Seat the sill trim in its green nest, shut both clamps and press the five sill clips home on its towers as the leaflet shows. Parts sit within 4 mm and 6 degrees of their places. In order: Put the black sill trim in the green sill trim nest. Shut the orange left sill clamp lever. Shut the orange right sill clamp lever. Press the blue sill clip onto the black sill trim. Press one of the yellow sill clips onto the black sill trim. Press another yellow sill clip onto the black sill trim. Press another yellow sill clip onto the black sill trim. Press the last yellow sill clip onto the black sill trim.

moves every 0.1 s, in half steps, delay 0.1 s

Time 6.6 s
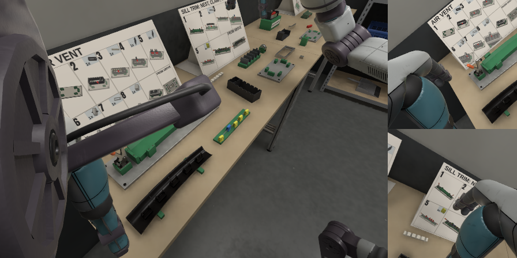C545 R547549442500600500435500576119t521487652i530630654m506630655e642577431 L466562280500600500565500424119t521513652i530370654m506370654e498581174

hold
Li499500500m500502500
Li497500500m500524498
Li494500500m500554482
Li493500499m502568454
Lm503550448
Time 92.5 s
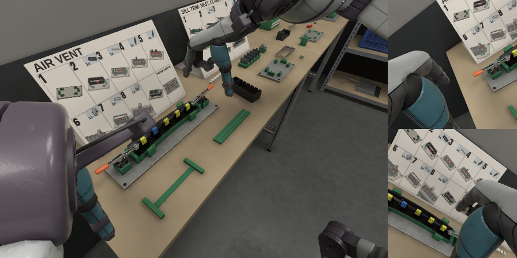C545 R509572366500600500423500564086t521486651i522629653m509555593e621534419 L453578286500600500577500436083t521514652i522374654m509446593e500576170

hold
hold
hold
hold
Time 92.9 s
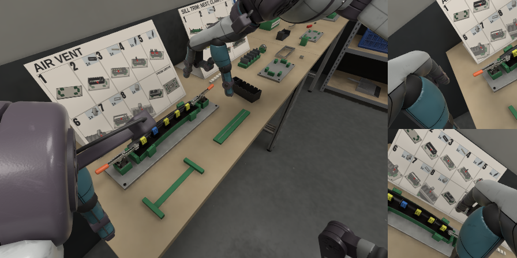C545 R509572366500600500423500564085t521486651i522628653m509555593e621534419 L453578286500600500577500436083t521514652i522374654m509446593e500576170

hold
hold
hold
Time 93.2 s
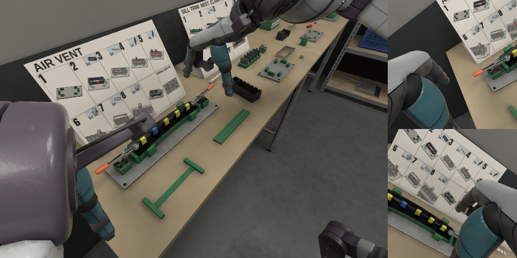C545 R509572366500600500423500564085t521486651i522628653m509555593e621534419 L453578286500600500577500436083t521514652i522374654m509446593e500576170

hold
hold
hold
hold
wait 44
done
